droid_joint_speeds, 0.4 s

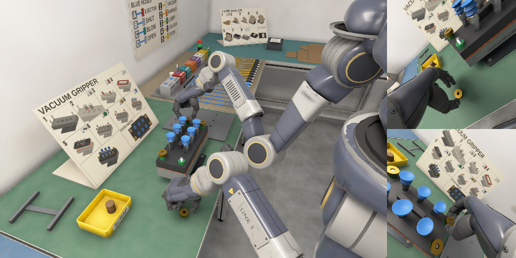R joints -17 31 45 101 2 -96 -41, 511 -274 937, 0 0 -100, 98 22 0, 18, tips 14 30 124, 24 62 125, 6 63 125, -10 40 61, -21 40 55. L joints -108 4 67 107 -27 -79 38, 389 13 844, 0 0 -100, -100 0 0, 36, tips 16 -21 124, 24 -72 126, 6 -73 125, -10 -40 66, -21 -39 60. Torso joints 615. Base. Camera 194 401 1411, 32 -75 -57, -92 -40 0

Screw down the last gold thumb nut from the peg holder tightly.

[-0.68, -0.06, 0.00, 0.07, -1.43, 0.35, 2.14, 0.97, 0.000, 0.000, 0.000, 0.000, 0.000, 0.000, 0.000, 0.000, 0.000, 0.001, 0.001, -0.004, -0.001, 0.002, -0.003, 0.00, 0.00, 0.00, 0.00, 0.00, 0.00, 0.00, 0.62, 0.000, 0.000, 0.000, 0.000, 0.000, 0.000, 0.000, 0.000, 0.000, 0.000, 0.000, 0.000, 0.000, 0.000, 0.000, 0.000, 0.000, 0.000, 0.000]
